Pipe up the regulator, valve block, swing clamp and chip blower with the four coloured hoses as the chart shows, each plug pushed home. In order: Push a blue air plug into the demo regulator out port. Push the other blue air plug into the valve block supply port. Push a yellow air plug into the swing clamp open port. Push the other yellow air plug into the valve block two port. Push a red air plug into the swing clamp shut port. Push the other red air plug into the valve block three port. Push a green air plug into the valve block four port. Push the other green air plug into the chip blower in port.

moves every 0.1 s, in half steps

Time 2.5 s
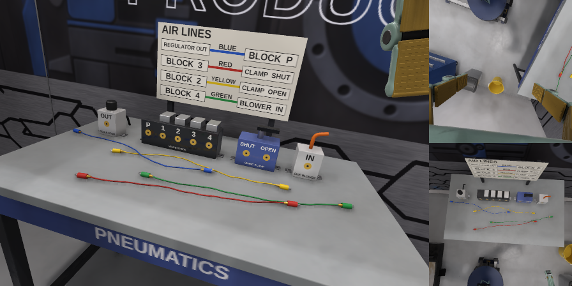C523 R540506275521598496507503600176e443344240

R500500500500500500488
R502504512502504498500
R508512529506510497475
R512522555511518494500
R516528574517526491484
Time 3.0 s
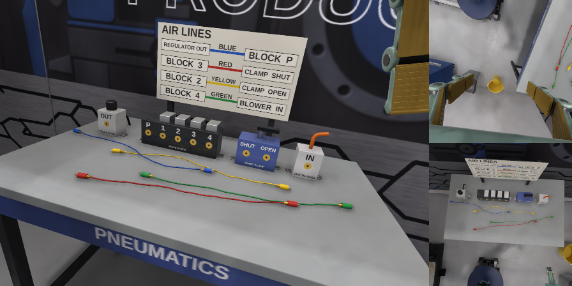C523 R542509283524597499518497598148e445346243

R512532587520530490500
R509532592523528492484
R505530593525528491500
R501530593527528493484
R495530594528526495500
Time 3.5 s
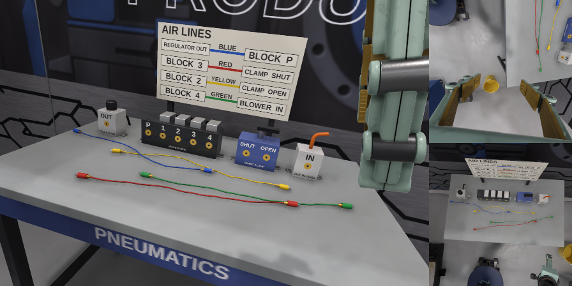C523 R544518308532594509544477587114e451350254

R493530593528526497484
R487528594530526498500
R483528595531526500484
R479528595531524502500
R475528594531524504484
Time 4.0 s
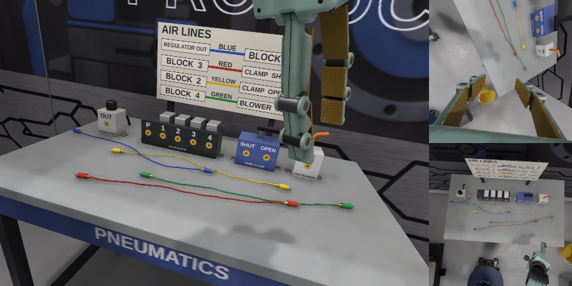C523 R540525334536591523564458564086e454355266

R471526593532524506500
R465526592532522508484
R466526578526518507500
R472520556519514505500
R471516542515510505500
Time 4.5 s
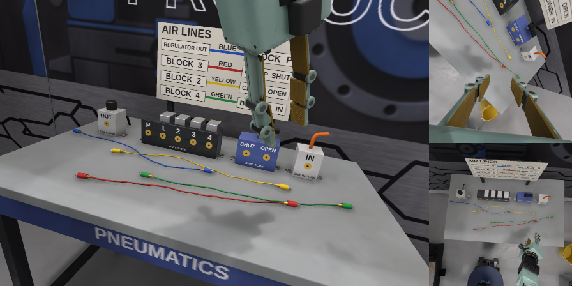C523 R534530353536587535577451541064e456360276

R473514538513508504500
R478512537513506504500
R472514548516510507488
R462518566523516512500
R452522580527520515475
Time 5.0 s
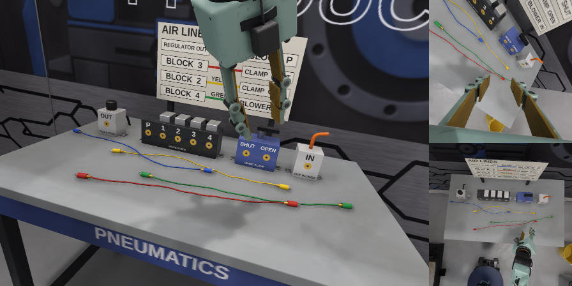C523 R526534367534583544585453523059e456363283

R448522581528520517500
R445520577528518519474
R443520576526518521500
R441518574527516523500
R438516571527516523500
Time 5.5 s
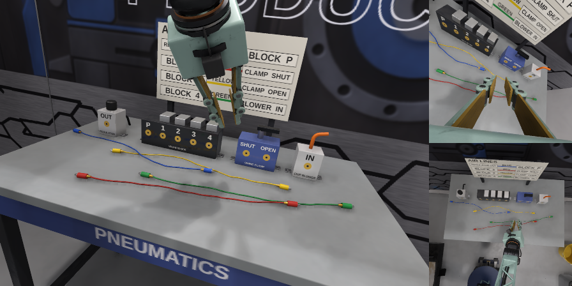C523 R511539389529577557594468496027e454369295

R439518566527516523500
R435516567525514526500
R435514563524514528500
R435512557521512527500
R445510545519508523500
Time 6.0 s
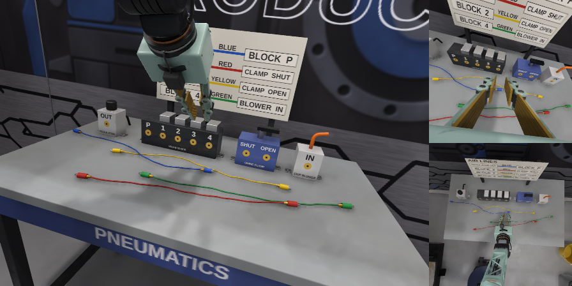C523 R493543406521571568597493477027e450375307

R463508531513506516500
R481504518508502511500
hold
R500500500502498502500
hold
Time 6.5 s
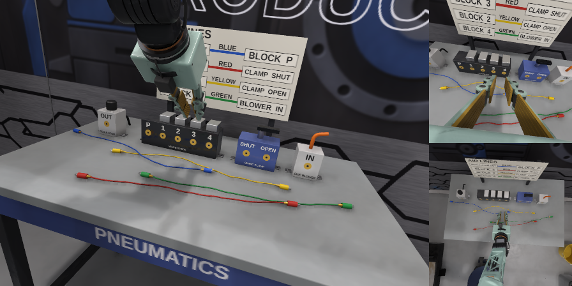C523 R489544409518568571597500475027e450378310

hold
R496504503500496500500
R483508507500492500500
R459514520500484500500
R437520532502476500500
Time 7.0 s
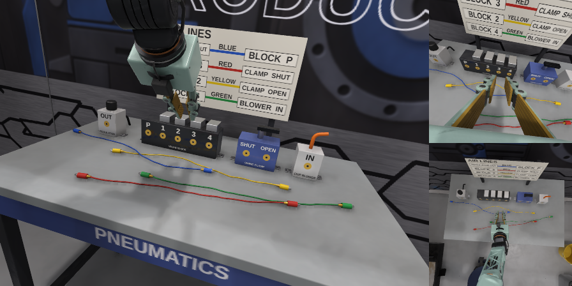C523 R483546412512568572599500484027e450379312

R420526542502472500500
R411528545502470502500
R405528546500468502500
R407528546500468502500
R407528546502468502500
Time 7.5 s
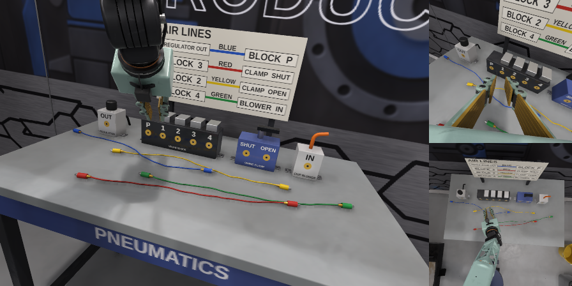C523 R458554425493568573599499511027e446386322

R407530546503468504500
R407530548503468504500
R407530546503468504500
R407528546502468502500
R407528546502468502500
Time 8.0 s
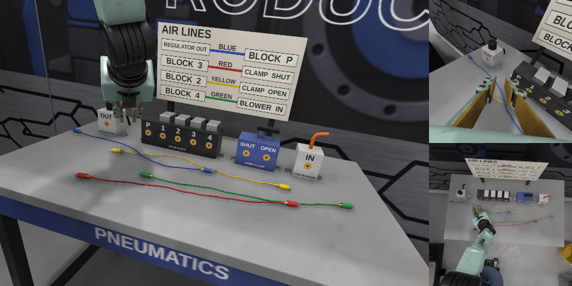C523 R433562438472568568592499539027e440396334

R407528546503468504500
R409530546503468504500
R407530546502468502500
R407528548502470502493
R407530546501470504500
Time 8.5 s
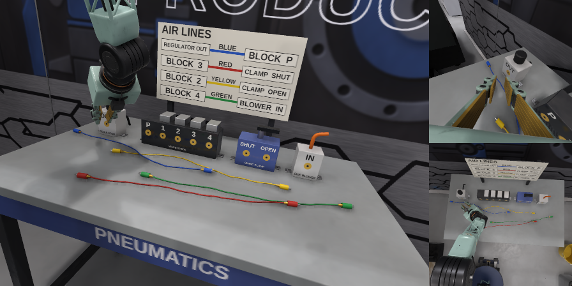C523 R407571450453567557577500563021e432409346

R409528546503470504500
R407528548502470502500
R409528546502470502500
R418526542503472504500
R429522536503474504500
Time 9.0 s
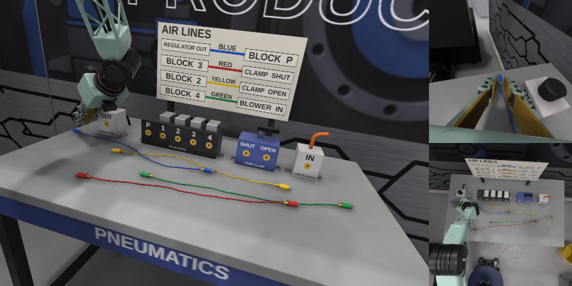C523 R383579462438567541556501583020e423425358

R450514526504480501500
R468508516504488501500
R487502508503494504500
hold
hold
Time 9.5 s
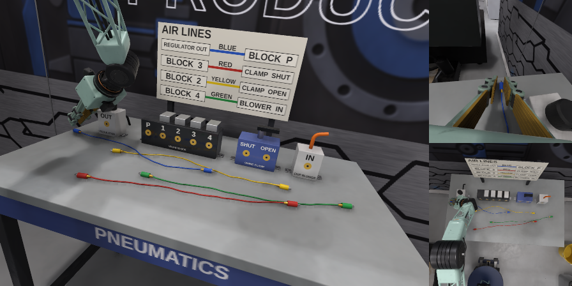C523 R378580465434566536548500588020e420432362

R502498500502502500500
hold
hold
R500516508500516500500
R498532513500528500500
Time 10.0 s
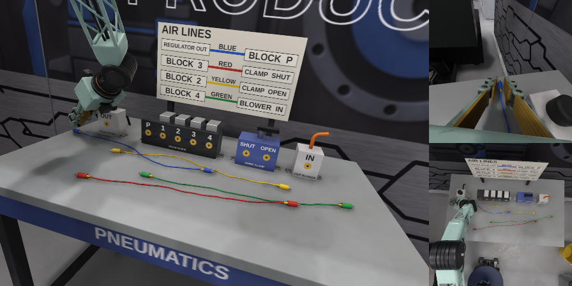C523 R378582466437566542555500583020e419432362

R498534509500520500500
R499526504
R498518502
R496514501
R498510500
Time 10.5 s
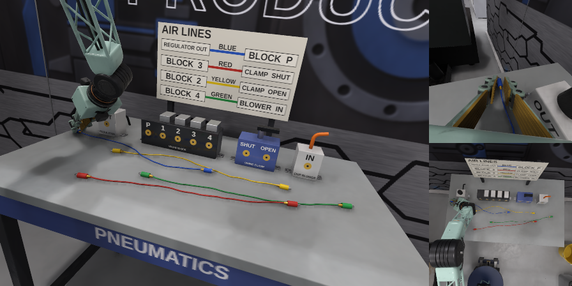C523 R377588467439565545560500580020e418435364

R498508502
R500506500
hold
R500500500
R500500502500502500480
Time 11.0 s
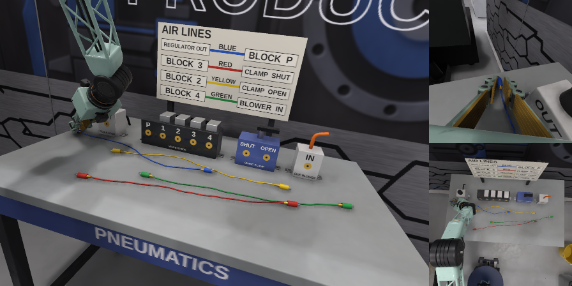C523 R377589468440566545560500580020e418436364

R500500500
R500500500500500500500
R500500500
hold
hold
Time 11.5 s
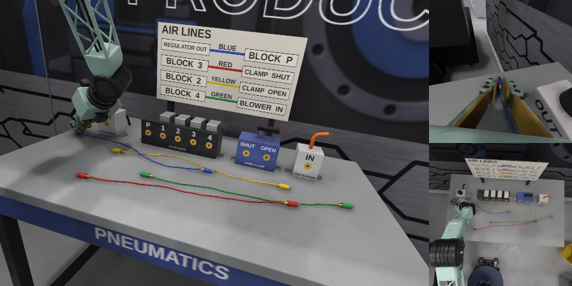C523 R377589468440566546560500580014e418436364

hold
hold
R500466500500504500500
R502434498500510500500
R509426492500520498500
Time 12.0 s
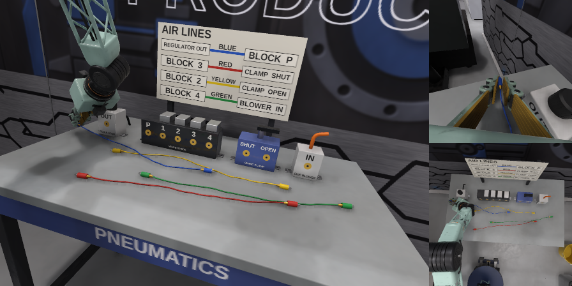C523 R378580467442565550565500576014e417429362

R513446492498530498500
R514468489500536500500
R518480486500538498500
R518492488500538498500
R516498487498538498500
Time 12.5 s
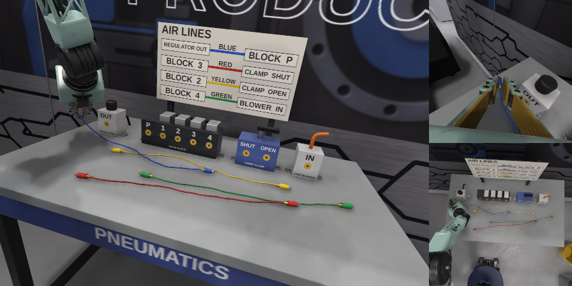C523 R382573464462565566587501550014e410414354

R518502488500538498500
R518502486500538498500
R518502488499538496500
R518500488499538496500
R518502486499540496500
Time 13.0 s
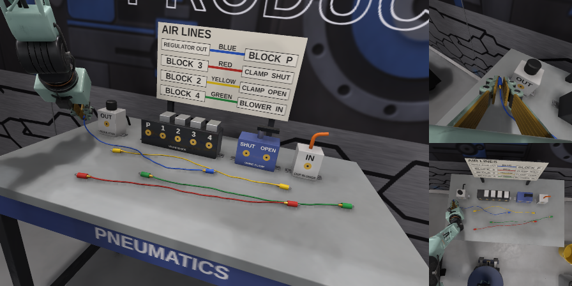C523 R387573460485565574598501518014e399409352

R520504486499542496500
R518508486499542496500
R518512488499542496500
R520516488499542496500
R518516486499542496500
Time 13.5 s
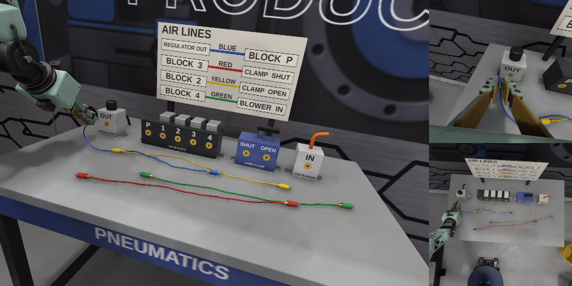C523 R393576456512566574598502482014e386409352

R516516487499542496500
R516516489499540496500
R511512492499532496500
R507506495499524496500
R502502498499514496500
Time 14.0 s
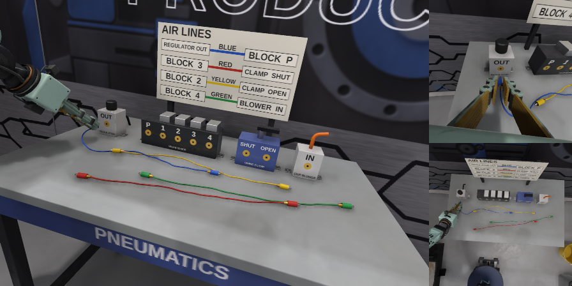C523 R396578454533566567590501456014e375413353

R500502502
hold
hold
R510500510
R521500523
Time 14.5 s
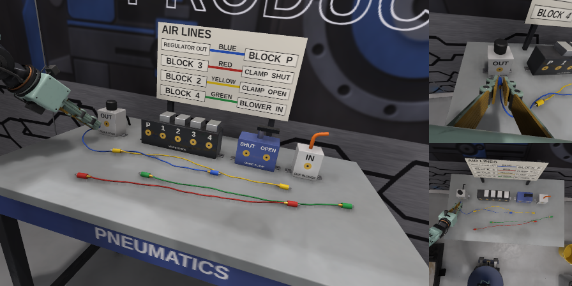C523 R397579455535566567589499454014e374414354

R519500527500500502500
R511498524
R506498519
R503500516
R502498512
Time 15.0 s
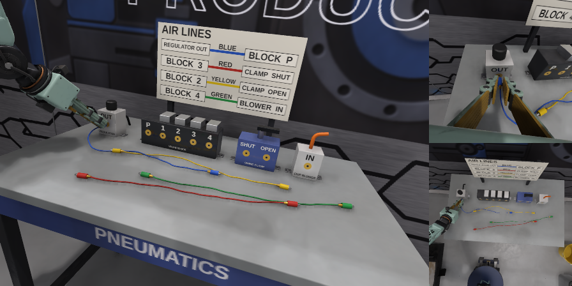C523 R399579461534566567589500454014e377416355

R502498510502498500500
R503498507502486500500
R503500506502476500500
R505500505502470502500
R505500505500472500500
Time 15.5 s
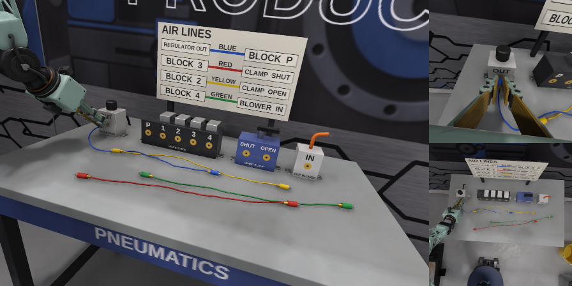C523 R400579462522565573596500471014e383415355

R504500509498484500500
R503500514
R503500518
R504500520
hold
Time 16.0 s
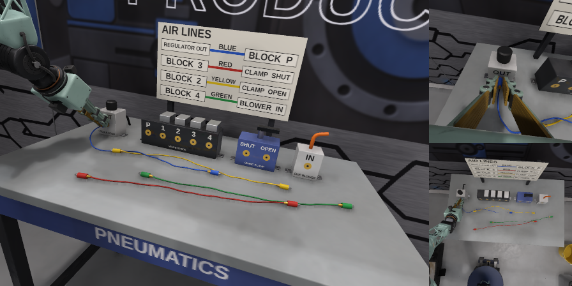C523 R401579463519567572597500474014e387414355

R502500512
R502500512504498499500
hold
hold
R501500504
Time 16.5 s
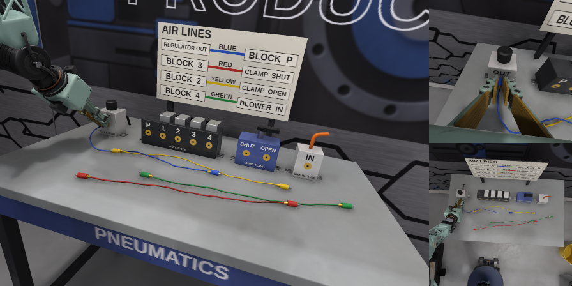C523 R401579463519567572597500475014e387414355

R497500496
R499500494
hold
R499498496
hold
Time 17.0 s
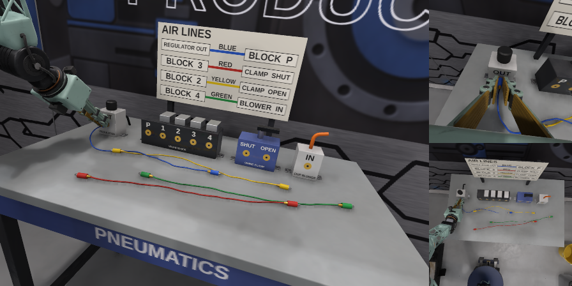C523 R401579463519566573597500475014e387414355

R499500496500500500513
hold
hold
hold
hold
hold
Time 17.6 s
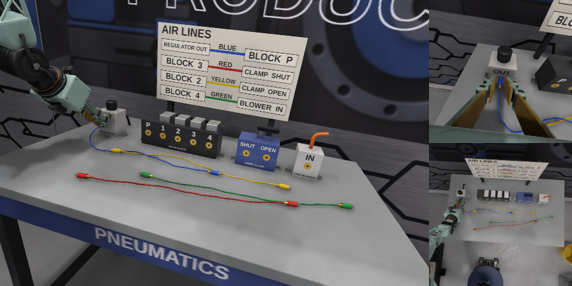C523 R401579463519566573597500475027e387414355

R497482482
R498464468500502500500
R515460459500512500500
R538472462500524500500
R562484462500532500500
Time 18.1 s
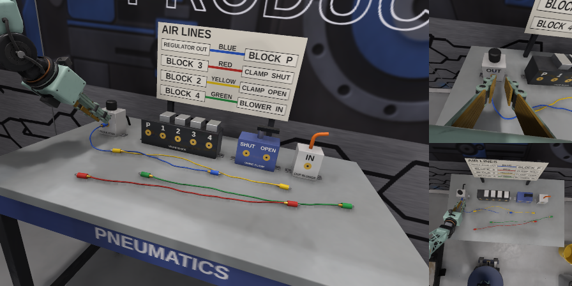C523 R406571454527565571593501464027e386407350

R580488460498536500500
R593496462498538498500
R595500466497538496500
R596502468499538496500
R593502466500538498500
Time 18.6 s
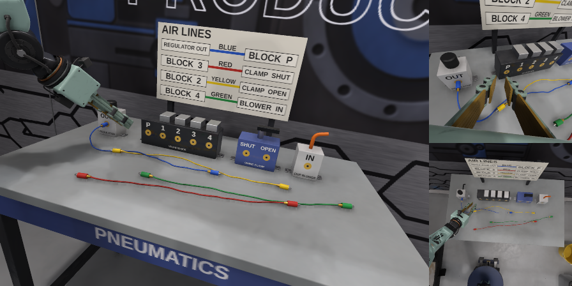C523 R430570444547566559577502436027e391405349

R593502466498540498500
R593502466497540496500
R593502466497540496500
R593502464499538496500
R595500466500538498500
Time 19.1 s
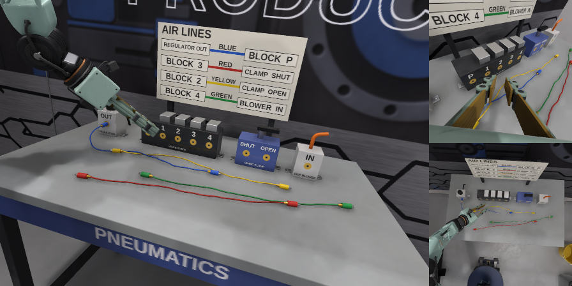C523 R456570434564566539551501414027e398407351

R593502466500538498500
R591504466498538498500
R591510466498538498500
R593516466499538496500
R593522466499538496500
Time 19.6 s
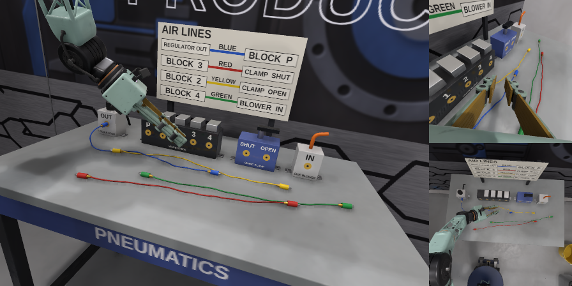C523 R481572425573566515519501402027e410413354

R593528466500538498500
R591532466500536498500
R582530470500534498500
R569524475500532498500
R547516481500524498500
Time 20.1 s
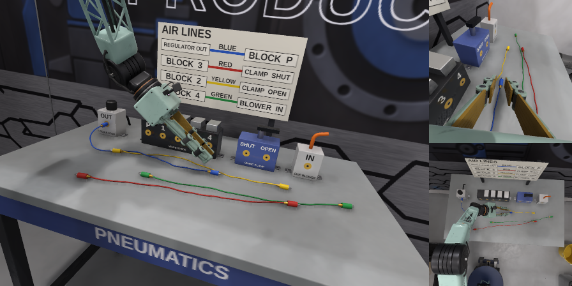C523 R503580417574567490487500401027e425426358

R530510488500516498500
hold
R504502499
hold
hold
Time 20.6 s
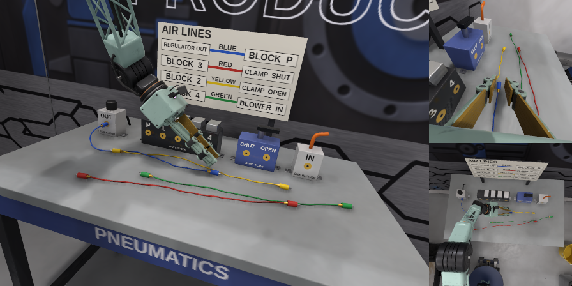C523 R505581416573566486482500402027e427429359

R503512504498498490491
R505526503499496484500
R505532503500498488500
R504524497
R502518500500498498500
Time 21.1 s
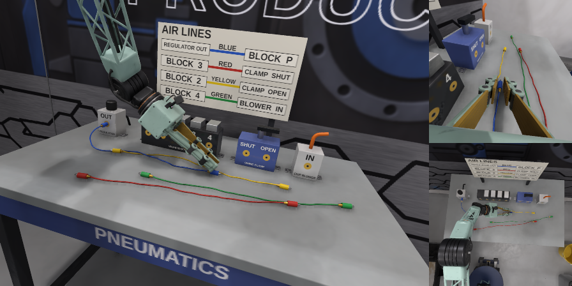C523 R506586416578561487483500401018e426437363

R502516500
R502512500
R502508500500500500500
hold
R500502500
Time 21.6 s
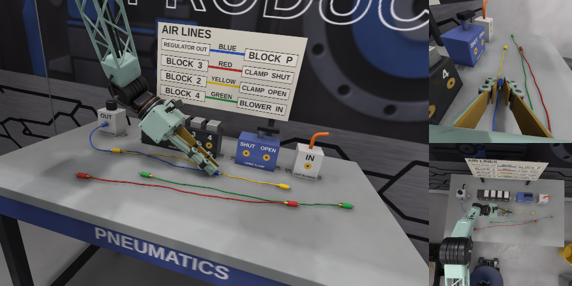C523 R507589416579560487484500401018e426439364

R500500500500500500482
hold
hold
hold
hold
hold
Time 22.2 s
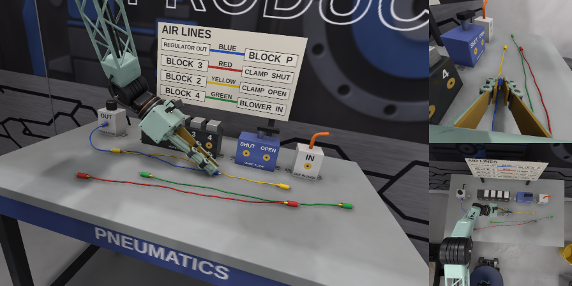C523 R507589416579560487484500401014e426440364

R496466501500496500500
R489434504500490500500
R473428509500480502500
R461446518500472502500
R451466521500468500500
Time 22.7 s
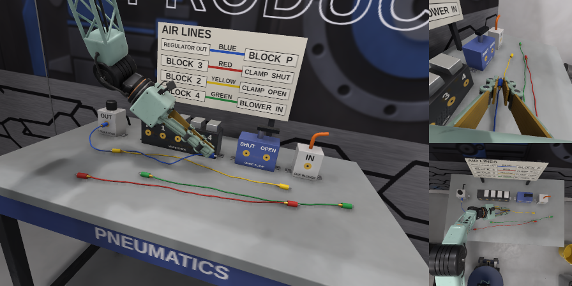C523 R500575419580560502502501400014e422424358

R443478523498466500500
R441492523498464500500
R441498523500464500500
R441500523500462502500
R441500523500462502500
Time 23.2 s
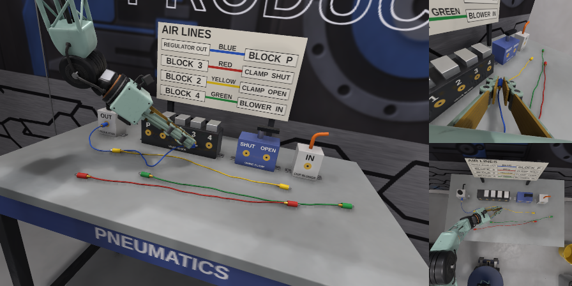C523 R484573426575559529536499407014e414415354

R441500523500462502500
R441502523500462502500
R443502523500462502500
R441500523500462502500
R442502525501462504500
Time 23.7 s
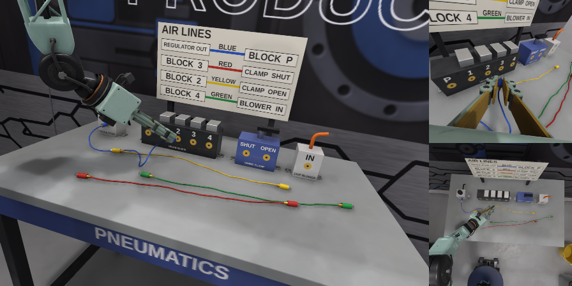C523 R467573432561559552565499424014e411411352

R442504525501462504500
R441508523500460502500
R441512523500460502500
R442514525501460504500
R444516525501460504500
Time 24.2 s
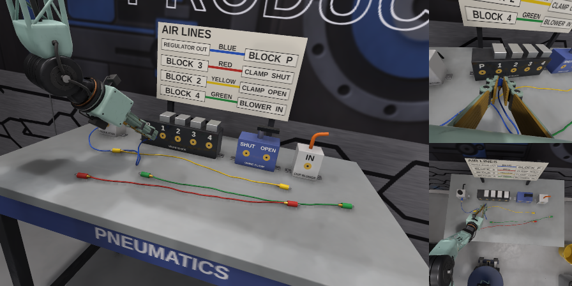C523 R451576439540560569587498451014e413410352

R449514522501460504500
R457512518501462504500
R472508513501470504500
R483506509501480504500
R495502505
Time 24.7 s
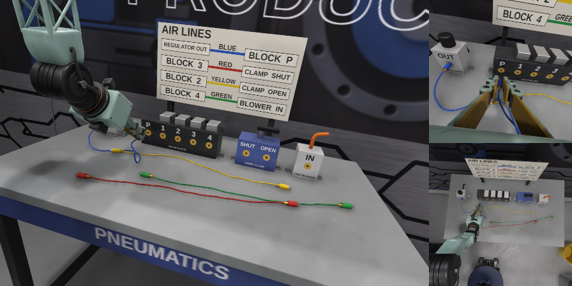C523 R441579442521561577597500474014e418412352

R500500502502496502500
hold
hold
hold
hold
R502500502
